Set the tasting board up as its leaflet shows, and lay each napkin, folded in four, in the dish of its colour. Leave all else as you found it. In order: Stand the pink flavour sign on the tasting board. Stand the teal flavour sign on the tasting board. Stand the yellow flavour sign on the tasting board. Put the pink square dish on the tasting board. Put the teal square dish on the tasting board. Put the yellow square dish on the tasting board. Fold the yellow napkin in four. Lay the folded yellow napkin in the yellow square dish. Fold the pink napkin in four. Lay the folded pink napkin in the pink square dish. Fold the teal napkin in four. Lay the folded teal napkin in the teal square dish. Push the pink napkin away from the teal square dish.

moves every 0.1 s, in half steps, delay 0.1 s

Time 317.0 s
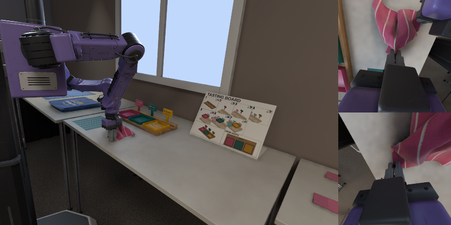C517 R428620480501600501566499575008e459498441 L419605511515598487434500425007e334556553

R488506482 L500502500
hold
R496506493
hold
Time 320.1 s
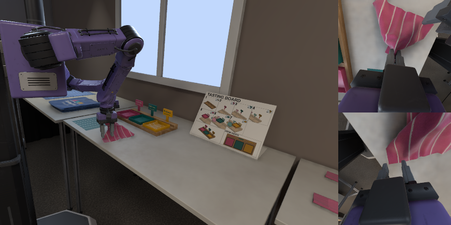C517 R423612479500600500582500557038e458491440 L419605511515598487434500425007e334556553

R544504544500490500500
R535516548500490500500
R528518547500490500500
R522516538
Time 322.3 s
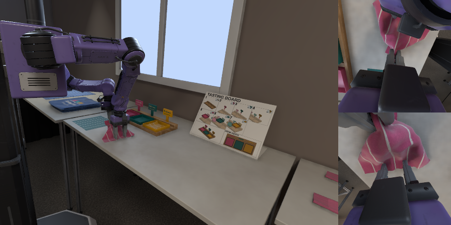C517 R436619492500600501576500565044e459502441 L419605511515598487434500425007e334557553

hold
R500506500
hold
hold
R500506500500500500490
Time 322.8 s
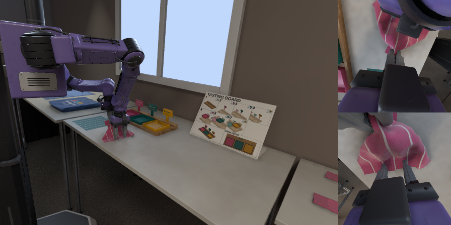C517 R436620492500600500576500565044e459503441 L419605511515598487434500425007e334556553

R500506500500500500490
hold
hold
R502504500500500500494
hold
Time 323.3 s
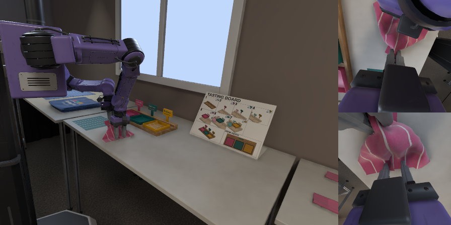C517 R436620492500600500576500565034e459503441 L419605511515598487434500425007e334557553

hold
hold
R502504500502500500492
hold
R500504498
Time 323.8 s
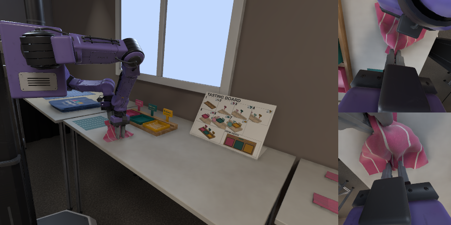C517 R436620492500600500576500565021e459503441 L419605511515598487434500425007e334557553

hold
hold
hold
R500504500500500500493
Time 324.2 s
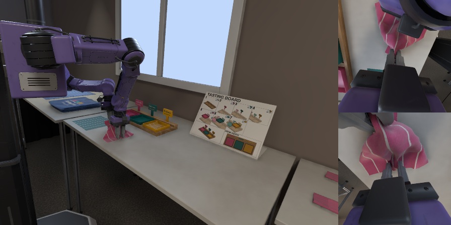C517 R436620492500600501576499565020e459502441 L419605511515598487434500425007e334557553

Re503508497
hold
hold
hold
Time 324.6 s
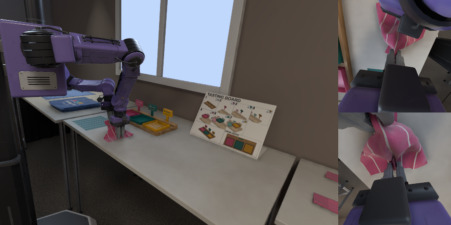C517 R436620492500600501576499565014e459503441 L419605511515598487434500425007e334556553

hold
R502504500500500500495
hold
hold
hold
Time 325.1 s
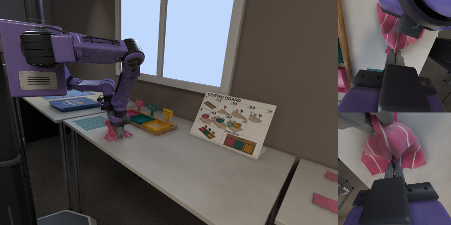C517 R436620492500600501576499565008e459503441 L419605511515598487434500425007e334556553

R500504500500500500495
hold
hold
hold
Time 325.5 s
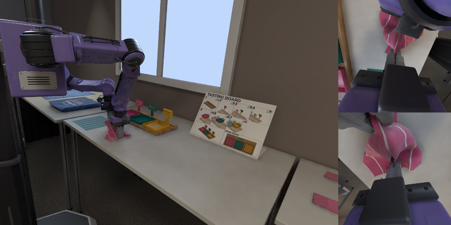C517 R436620492500600501576500565002e460503441 L419605511515598487434500425007e334556553

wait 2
R502500498 L500498500
R503494497500498500500 L500494502502500502500
R507484496 L501488504505500505500
R511474496500494500500 L503482503508500507500
R515468495500494500500 L503478503506500509500
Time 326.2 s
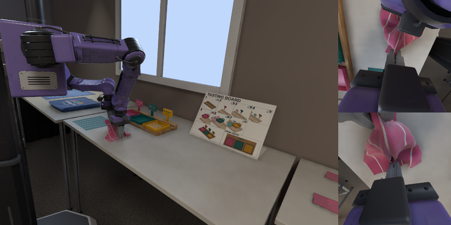C517 R436618492500600501576499566002e460502440 L419604512514598488434500425007e335555553

R517464494500492500500 L505476503506500509500
R517462494500494500500 L505476505506500509500
R516460497500494500500 L507478505506500507500
R516460497498494500500e511478477 L505478505506500507500
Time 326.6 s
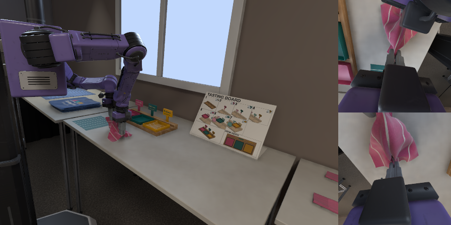C517 R439612491500600501573499569002e462497437 L420600512509599492434500425007e340554555

R514460497498494500500e511480477 L505480505505500505500
R514460499500494500500 L506478507505500505500
R516462499500496500500 L508478507505500505500
R516464501500496500500 L510480508503500505500
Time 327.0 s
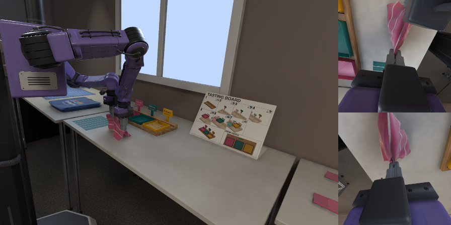C517 R441605490500600501570499571002e463493433 L421597513506600495434500425007e344552556

R517466503500496500500 L511484512503500505500
R517464503500496500500 L514486516503500505500
R517462504500496500500 L514490517
R520462506498496500500 L514492517503500503500
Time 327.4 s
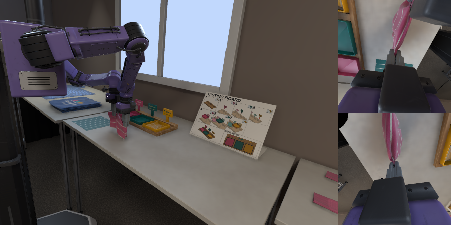C517 R445599491500600501569499573002e464490430 L423594515503600497434500425007e348550557

R521468510498496500500 L514494519
R526474517500496500500e504502491 L516498519502500502500
R527484523 L518500519502500502500
R530492526500498500500 L518500519
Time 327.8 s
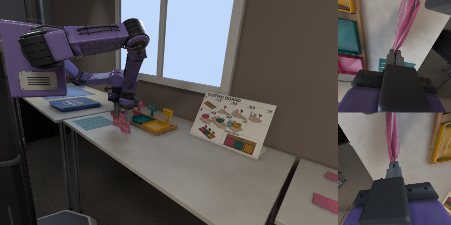C517 R448593493500600500567500574002e465487428 L426593518501600499434500425007e351548558

R529498531 L516498519502500502500
R527500531 L514498519
R523498530 L512500518
R519498523 L509500514
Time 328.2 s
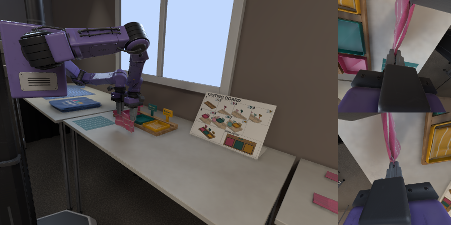C517 R453593497500600500567500575002e465490429 L428593521501600500434500425007e353548558

R514498516 L508500509
R508500509 L505500505
R503500503 L502500502502500502500
hold
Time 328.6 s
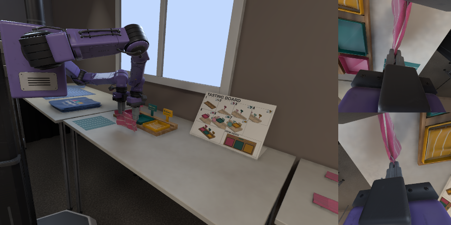C517 R456593500500600500566500575002e464491431 L430593523501600500434500425007e354547558

hold
hold
hold
hold
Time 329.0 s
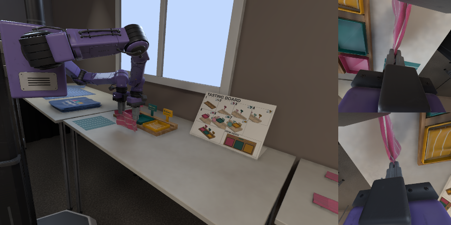C517 R456593500500600500567500575002e464491431 L430593523500600501434500425007e354547558

hold
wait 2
R500504498502500498500 L498504498502500498500
R497510497505500495500 L497510497503500495500
R494518493509500492500 L492518493509500492500
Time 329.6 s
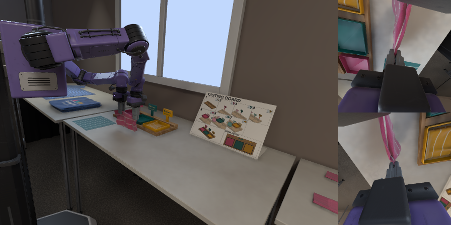C517 R456593500500600500567500575002e464491431 L430593523500600501434500425007e354547558

R492522491512500489500e503494495 L490524492512500489500
R487526488516500486500 L485526489516500486500
R483528487517500486500 L481526488517500486500
R479528486517500484500 L476524485517500486500
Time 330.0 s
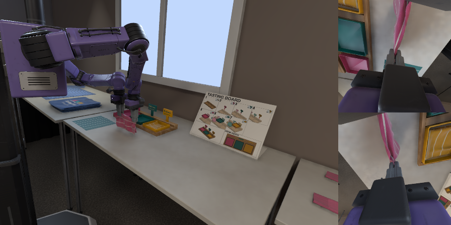C517 R455596499505600505567493574002e464490431 L429596522505600506434507425007e351549558

R477524487517500484500 L474522485517500484500
R477522487517500484500 L474522485517500484500
R476522485517500484500 L474522483517500484500
R478522482517500484500 L478520482519500486500
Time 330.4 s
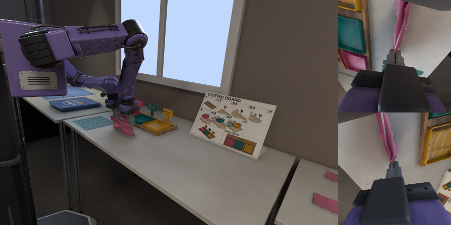C517 R451601497515597517565477573002e462487433 L424601520515597517435523427007e346550557

R478522482519498486500e499512504 L478520482519500486500
R480520482517498486500e506522499 L480518484517500486500
R480518484517500486500e508526498 L481516486516500486500
R483512487514500489500 L485512489512500489495
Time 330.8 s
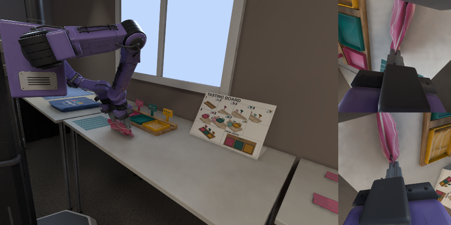C517 R447605494524593527562464570002e461488435 L420604517524593527438536430005e344552556

R488508492510500492500 L488510490509500492500
R493504495
hold
hold
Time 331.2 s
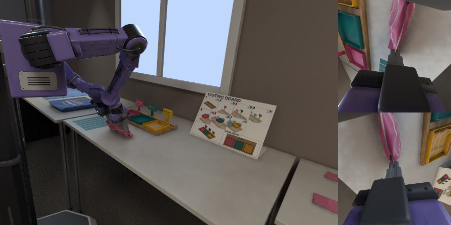C517 R444606492529590533560456567002e462491435 L418606515529590533440543432002e342553556

hold
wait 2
R500500498502500498500 L499502496502500498500
R497504495503500497500 L496506493503500497500
R491510488507500494500 L491510486507500494500
